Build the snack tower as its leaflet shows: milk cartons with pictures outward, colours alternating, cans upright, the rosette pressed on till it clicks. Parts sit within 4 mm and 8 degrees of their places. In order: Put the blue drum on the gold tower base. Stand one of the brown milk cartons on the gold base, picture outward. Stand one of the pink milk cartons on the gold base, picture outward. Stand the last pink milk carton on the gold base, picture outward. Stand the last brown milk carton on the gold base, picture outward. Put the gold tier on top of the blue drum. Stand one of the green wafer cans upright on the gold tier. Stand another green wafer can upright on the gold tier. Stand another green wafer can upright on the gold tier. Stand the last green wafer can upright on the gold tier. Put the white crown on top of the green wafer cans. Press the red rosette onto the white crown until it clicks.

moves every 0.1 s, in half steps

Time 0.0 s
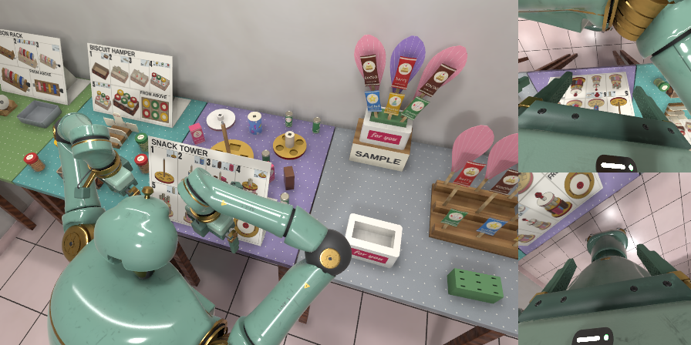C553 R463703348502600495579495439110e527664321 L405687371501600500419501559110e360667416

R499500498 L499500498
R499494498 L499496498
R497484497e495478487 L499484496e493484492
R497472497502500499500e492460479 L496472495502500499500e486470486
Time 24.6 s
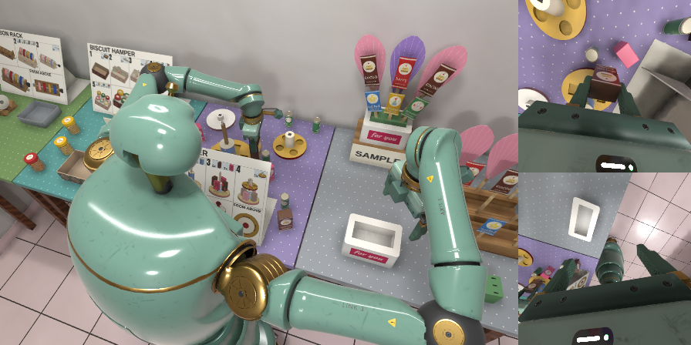C553 R570675346499600495521495402110e562639278 L486729453499600501480501402045e412658460

L436548542500514500500
L447544534501510502500
L461534525501506502500
L480524514500504500500
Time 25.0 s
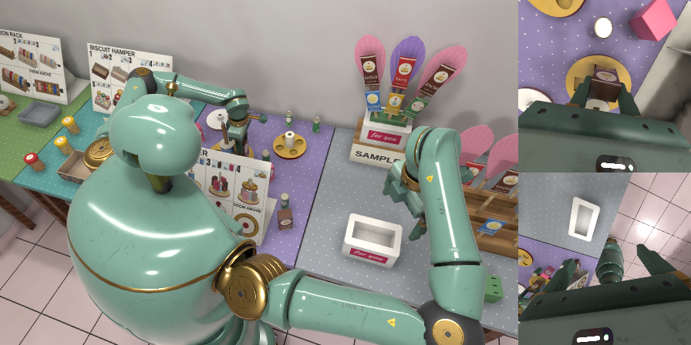C553 R570675346499600495521495402110e562639278 L472741462499600501471500404045e402662461

L494516505
hold
L499500498
hold
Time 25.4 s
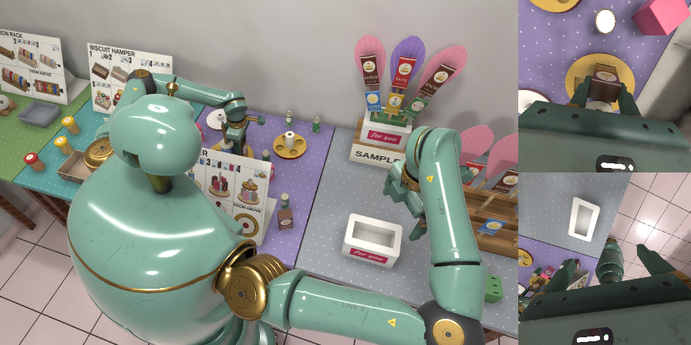C553 R570675346499600495521495402110e562639278 L471743463499600501470501405045e402663461

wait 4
L500500500
L498504501503498501500
L498508501
L500510500
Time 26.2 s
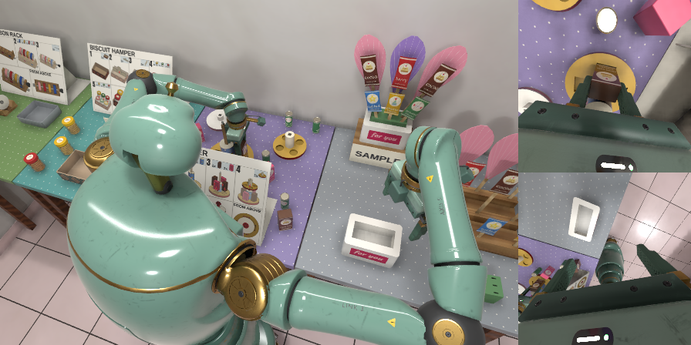C553 R570675346499600495521495402110e562639278 L471744463499600502471501404045e402664461

L500508500
L500508500
L499508498
L500510500
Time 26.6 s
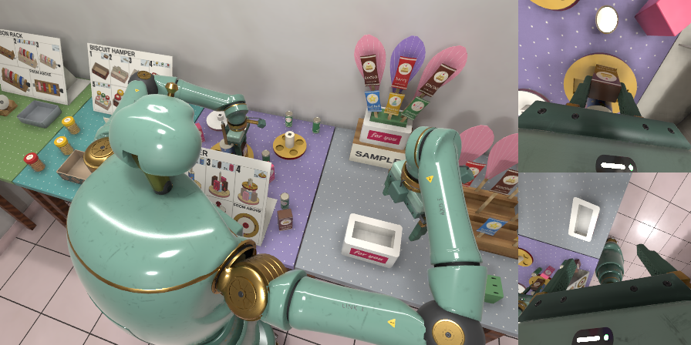C553 R570675346499600495521495402110e562639278 L471746463499600502471501404045e402665461

L500506500
L499502498
hold
hold
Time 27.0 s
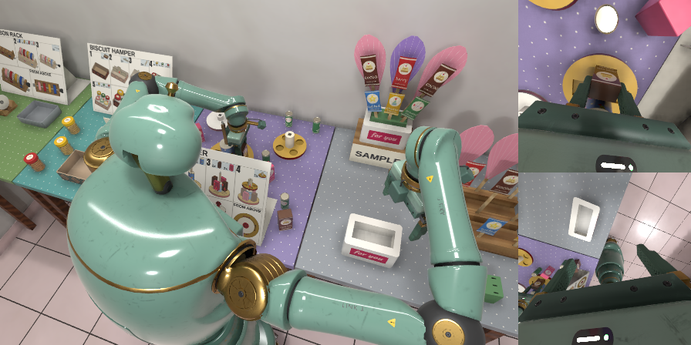C553 R570675346499600495521495402110e562639278 L471747463499600502471502404045e403666461

hold
L500498500500500500514
L500498500500500500510
hold
hold
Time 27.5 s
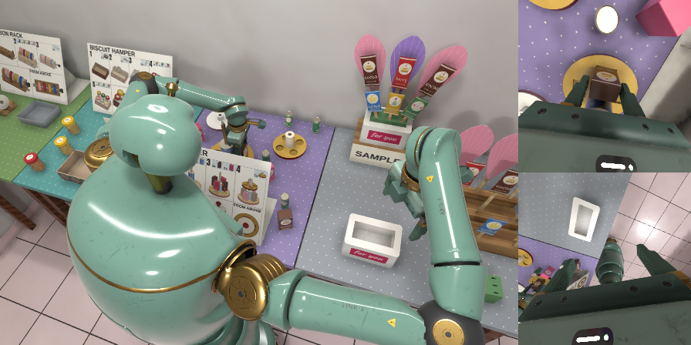C553 R570675346499600495521495402110e562639278 L471747463499600502471501404055e403666461

hold
hold
L500478500
L500458500
L502448495500504500500
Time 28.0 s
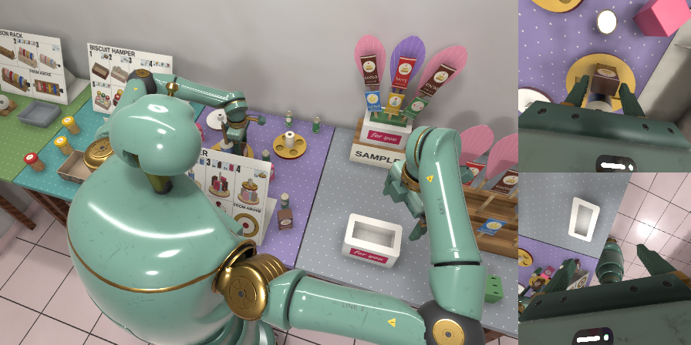C553 R570675346499600495521495402110e562639278 L471741463499600502470502405055e402663461

L512448488500510500504
L538464469498522501500
L563484450498536501505
L573496443500544500500
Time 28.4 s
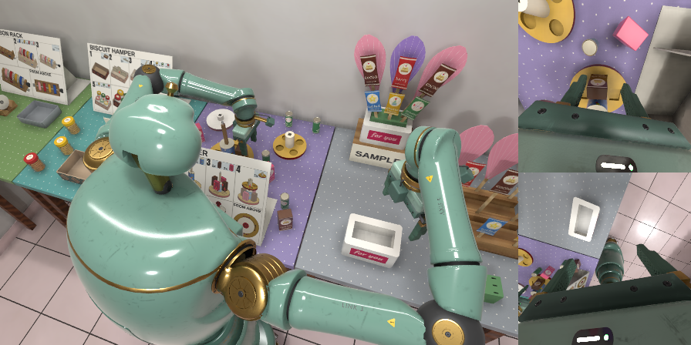C553 R570675346499600494521495402110e562639278 L482735454499600502451501413062e409659461

L568504443499546498500
L557512447499540498500
L548516451500530500500
L535516461500520500500
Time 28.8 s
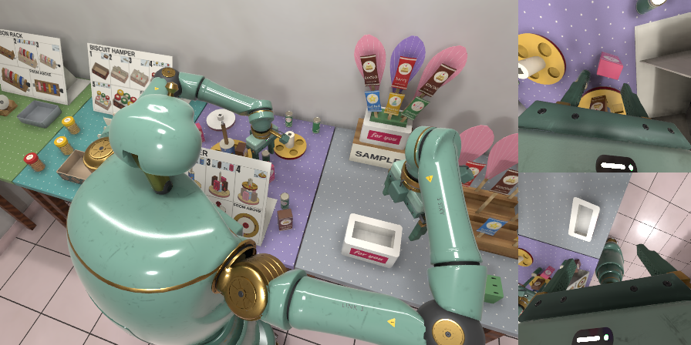C553 R570675346499600494521495402110e562639278 L494738443499600502429500430062e424660458

L521516470499512498500
L509510482
hold
L499498498500500500500
hold
